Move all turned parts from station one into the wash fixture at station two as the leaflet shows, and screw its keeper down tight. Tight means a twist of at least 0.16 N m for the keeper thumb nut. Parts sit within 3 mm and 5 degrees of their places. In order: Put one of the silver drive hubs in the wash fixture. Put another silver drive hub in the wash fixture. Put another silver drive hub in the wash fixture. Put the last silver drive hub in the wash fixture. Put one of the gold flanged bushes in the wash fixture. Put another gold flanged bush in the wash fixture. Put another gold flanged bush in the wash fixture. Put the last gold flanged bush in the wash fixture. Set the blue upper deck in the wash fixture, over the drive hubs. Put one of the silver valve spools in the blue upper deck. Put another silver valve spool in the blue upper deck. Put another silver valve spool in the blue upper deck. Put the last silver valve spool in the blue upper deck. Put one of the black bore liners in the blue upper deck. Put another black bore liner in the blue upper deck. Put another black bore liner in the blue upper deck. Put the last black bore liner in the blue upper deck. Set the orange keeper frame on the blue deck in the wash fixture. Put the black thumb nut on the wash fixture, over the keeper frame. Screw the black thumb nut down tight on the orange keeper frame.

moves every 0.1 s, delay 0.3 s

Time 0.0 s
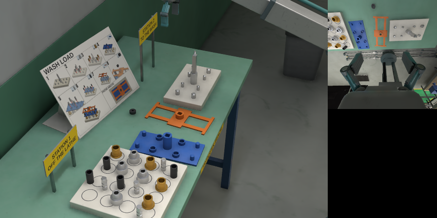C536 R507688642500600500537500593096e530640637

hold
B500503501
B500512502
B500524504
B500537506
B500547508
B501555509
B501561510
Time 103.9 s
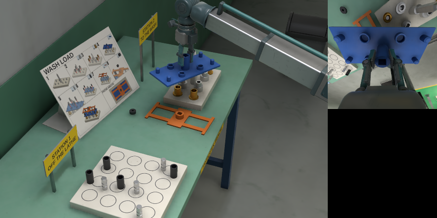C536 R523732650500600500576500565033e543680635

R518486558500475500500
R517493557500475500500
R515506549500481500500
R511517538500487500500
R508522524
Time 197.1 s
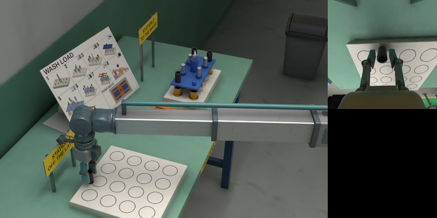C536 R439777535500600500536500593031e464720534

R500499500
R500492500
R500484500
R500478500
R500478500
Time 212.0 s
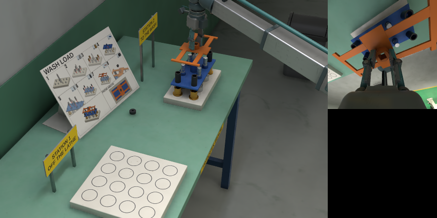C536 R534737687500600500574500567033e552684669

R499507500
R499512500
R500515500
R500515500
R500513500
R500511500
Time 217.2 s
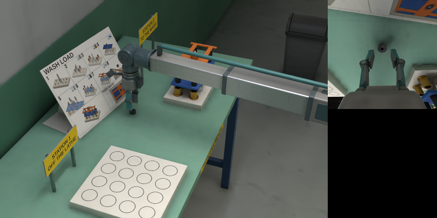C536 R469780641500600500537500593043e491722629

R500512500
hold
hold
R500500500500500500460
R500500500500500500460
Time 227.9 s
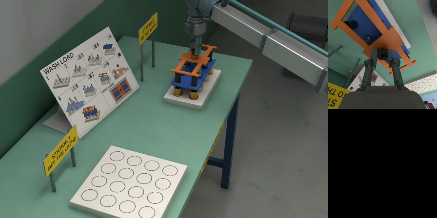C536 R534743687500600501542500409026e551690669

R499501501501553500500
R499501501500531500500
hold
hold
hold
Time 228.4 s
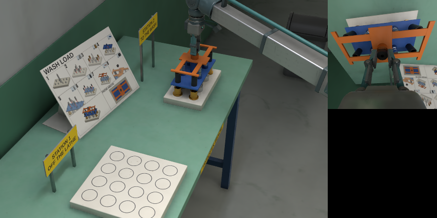C536 R534743687500600501454501411026e551690669

hold
R500501501500499500510
R500501501500499500508
hold
hold
R500500499500496500500
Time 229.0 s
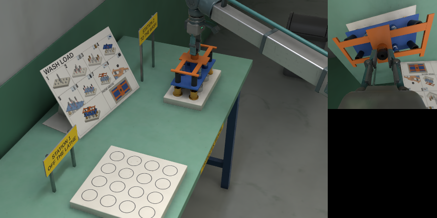C536 R534743687500600501447500415026e551690669

R500500500500478500500
R499500500501457500500
R500500500501440500500
R500499500500432500500
R500499500500429499500
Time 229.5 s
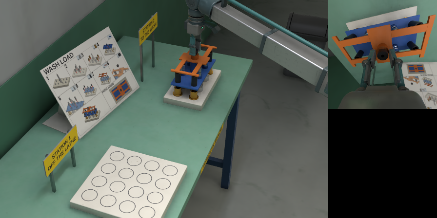C536 R534744687500600501453500412034e551690669

R500499500500428499500
R500500500500427499500
R500500500500427499500
R500500500500427499500
R500500500500427499500
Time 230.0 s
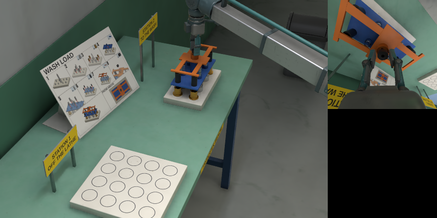C536 R534743688500600501537501407034e551690669

R500500500500427500500
R500500500500427500500
R500500500500427500500
R500499500500427499500
R500499500500427499500
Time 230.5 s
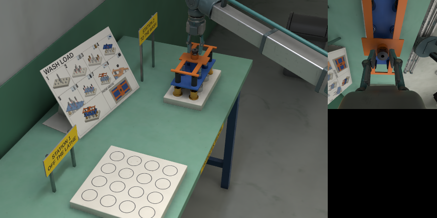C536 R534743687500600501598500480034e551690669

R500499500500427499500
R500500500500427499500
R500500500500427500500
R500500500500427500500
R500500500501428500500
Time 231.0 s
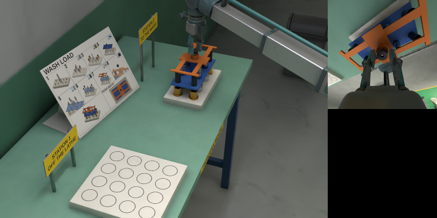C536 R534743687500600501570500571034e551690669

R500500500501428499500
R500500500501427499500
R500500500500427499500
R500500500500427499500
R500499500500427499500
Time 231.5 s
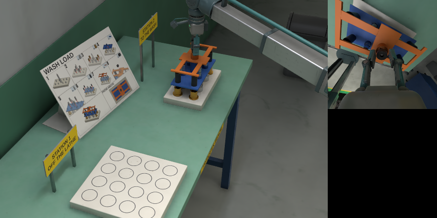C536 R534743687500600501479499598034e552690669

R500499500500427499500
R500499500500427500500
R500500500500431500500
R500500500500449500500
hold
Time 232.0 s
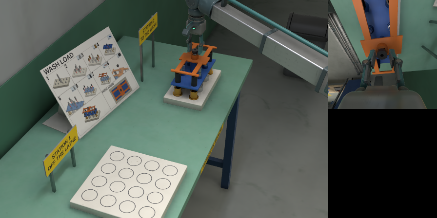C536 R534743687500600501407500536034e551690669

hold
R500500500500496500465
hold
hold
hold
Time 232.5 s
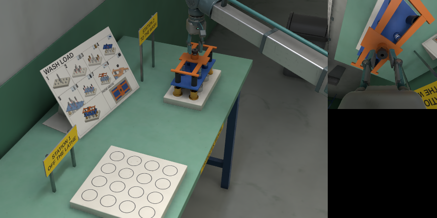C536 R534743687500600501404500473034e551690669

hold
hold
hold
hold
R500500500500522500500
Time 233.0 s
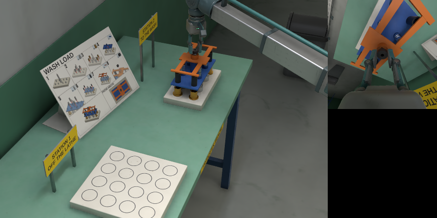C536 R534743687500600501404500472026e551690669

R500500500500544500500
R500500500500562501500
R500500500500569501500
R499500500500572501500
R499500500500572501500
R499500500500573501500
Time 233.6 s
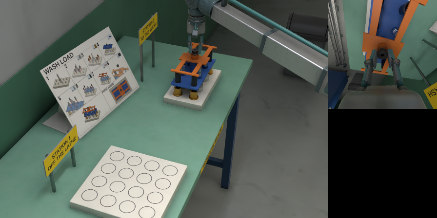C536 R534743687500600501401500517026e551690669

R499500500500573501500
R498500500500573501500
R498500500501573501500
R498500501501573502500
R498500501501573502500
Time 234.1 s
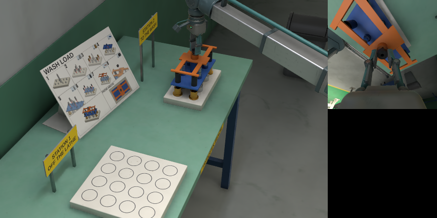C536 R534743687501600501459500591026e551690669

R498500501501573502500
R498500501501573501500
R498500501501573501500
R498500501501573501500
R498500502501573501500
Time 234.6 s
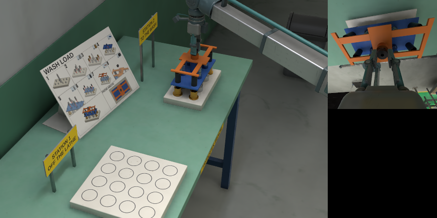C536 R534743687500600500554499584026e551690669

R498500502501573501500
R498500502500573501500
R499500502501573501500
R499500502501573501500
R499500502501573501500
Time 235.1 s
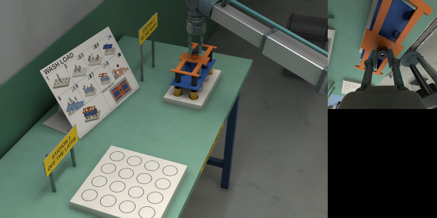C536 R534743687501600501600499501026e551690669

R499500502501573501500
R499501502501573501500
R499501501501573501500
R499501501501573501500
R500501501501573501500
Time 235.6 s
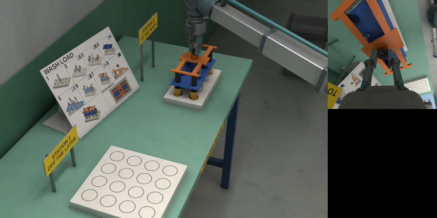C536 R534743687501600500556500417026e551690669

R500501501501569501500
R500500501501551501500
hold
R499500500501513500500
hold
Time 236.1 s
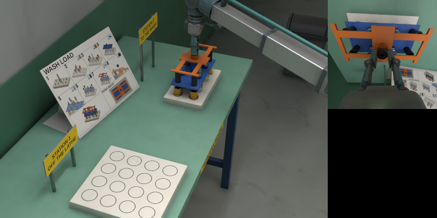C536 R534743687500600500471500404026e551690670

hold
hold
R499500500501500500510
R499500500501500500509
hold
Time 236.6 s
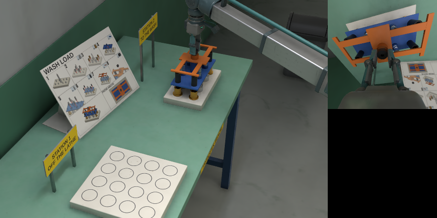C536 R534743687500600500447500415026e551690669

hold
R501500500500496500500
R501500500500477500500
R500500500500455500500
R500500500500437499500
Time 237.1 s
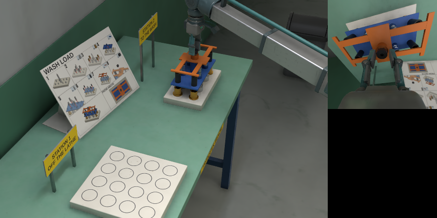C536 R534743687500600501447501415035e551690669

R500500500500429499500
R500500500500426499500
R500500500500425499500
R500500500500424499500
R500500500500424499500
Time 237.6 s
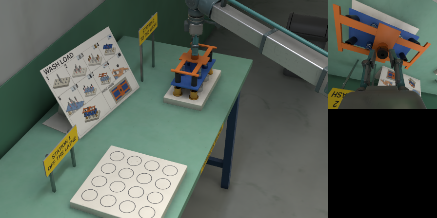C536 R534743687500600501511501401035e551690669

R500500500500424499500
R501500500500425499500
R501500500500425500500
R500500500500425500500
R500500500500424499500
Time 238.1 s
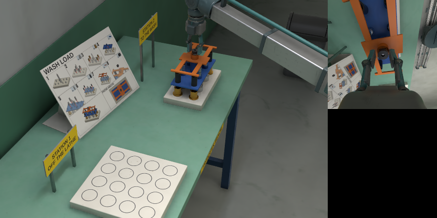C536 R534743687500600501591500458035e551690669

R500500500500424499500
R500500500500424499500
R500500500500424499500
R500500500500424499500
R500500500500425499500
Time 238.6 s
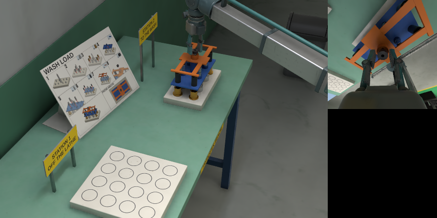C536 R534743687500600501583500556035e551690669

R500500500500425499500
R500500500500425500500
R500500499500424500500
R500500499500424500500
R500500500500424499500
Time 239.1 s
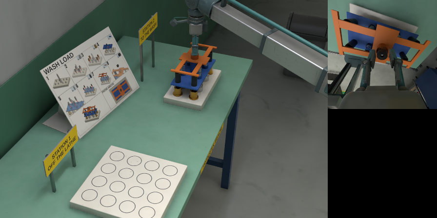C536 R534743687500600501495499600035e551690669

R500500500501424499500
R500500500501425499500
R500500500500425500500
R500500500500425499500
R501500500500428499500
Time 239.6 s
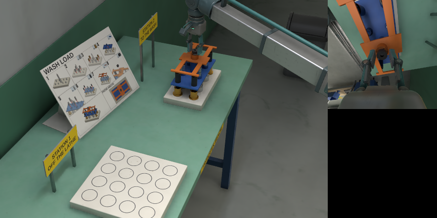C536 R534743687500600501412500547035e551690669

R501500500500447500500
R500500500500469500500
R500500500
R500500500500496500465
hold
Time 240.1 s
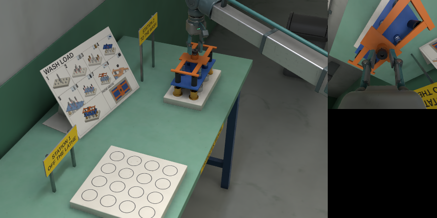C536 R534743687500600501409500460035e551690669

hold
R500500500500500500500
hold
hold
hold
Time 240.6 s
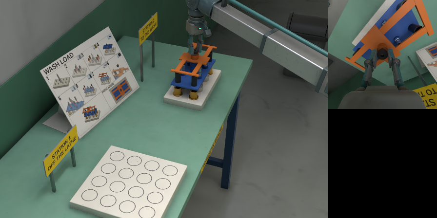C536 R534743687500600501411500454026e551690669

hold
R499501500500523500500
R499501500500545500500
R499501500500564501500
R500501500500571501500
R500501500500574501500
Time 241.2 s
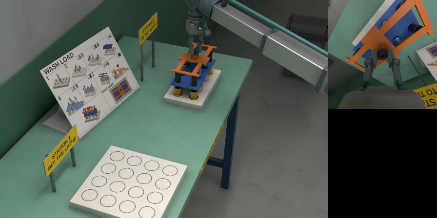C536 R534743687500600501410500457026e551690669

R500501500500575501500
R499501500500576501500
R499501500500576501500
R499501500500576501500
R500501500500576502500
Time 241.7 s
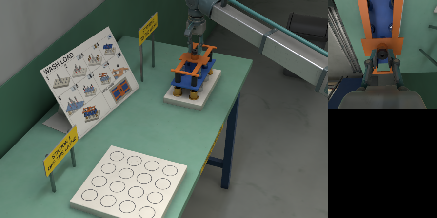C536 R534743687500600501411500546026e551690669

R500501500501576501500
R500501500501576501500
R499501500500575501500
R499501500500575501500
R499501500500575501500
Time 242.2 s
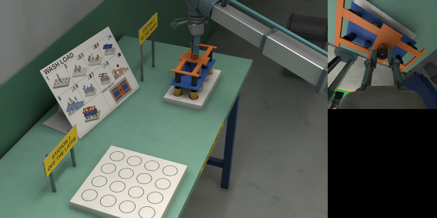C536 R534743687500600500494500600026e551690669

R499501500500576501500
R499501500500576501500
R500501500500576501500
R500501500500576501500
R500501500500576501500
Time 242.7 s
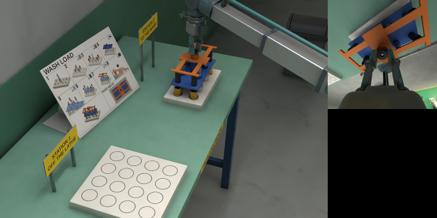C536 R534743687500600501582500557026e551690669

R499501500500576501500
R499501500500575501500
R499501500500575501500
R499501500501575501500
R500501500501576501500
